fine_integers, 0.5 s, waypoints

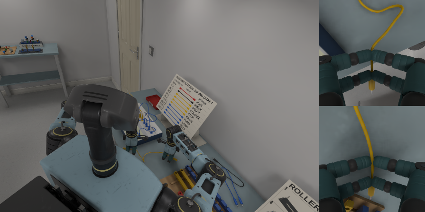R 501 -28 16, 0 0 -100, 100 8 0, 0, tips 19 -7 109, 19 9 109, -19 6 108, -19 -7 108. L 391 170 59, 0 0 -100, -88 -48 0, 0, tips 19 5 109, 19 -6 109, -19 -6 109, -19 7 109. Base. Camera -130 -231 862, 73 36 -58, 49 -86 9
50084,-2795,1590,21341,23038,16,0,1858,-711,10910,1857,863,10885,-1857,603,10759,-1857,-651,10799,39066,16971,5928,26990,-16072,62,0,1857,460,10926,1857,-583,10940,-1857,-636,10880,-1857,674,10888,0,0,0

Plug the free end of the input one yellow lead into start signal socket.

50736,-3042,11880,23435,21349,1844,0,1858,188,10111,1857,-537,9787,-1857,-496,9862,-1857,450,9798,40953,15460,14928,27459,-15182,3111,0,1857,-439,10228,1857,717,9840,-1857,464,9879,-1857,-426,9889,3,1,1
